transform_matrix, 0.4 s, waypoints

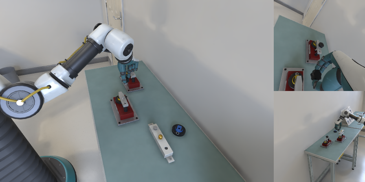R 562 -404 168, 0 0 -100, 86 50 0, 26, tips 15 24 124, 24 65 126, 6 65 125, -10 42 56, -22 42 51. Base. Camera 147 -814 548, 61 50 -62, 64 -77 0
matrix: -0.502 0.865 -0.002 0.562 0.865 0.502 -0.001 -0.404 0.000 -0.002 -1.000 0.168; gripper: 0.026; thumb: 0.015 0.024 0.124; index: 0.024 0.065 0.126; middle: 0.006 0.065 0.125; ring: -0.010 0.042 0.056; little: -0.022 0.042 0.051
base: 0.000 0.000 0.000

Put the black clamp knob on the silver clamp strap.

matrix: -0.749 0.662 -0.001 0.545 0.662 0.749 -0.002 -0.413 -0.001 -0.002 -1.000 0.163; gripper: 0.011; thumb: 0.018 0.047 0.118; index: 0.022 0.053 0.122; middle: 0.006 0.056 0.122; ring: -0.010 0.043 0.056; little: -0.021 0.041 0.051
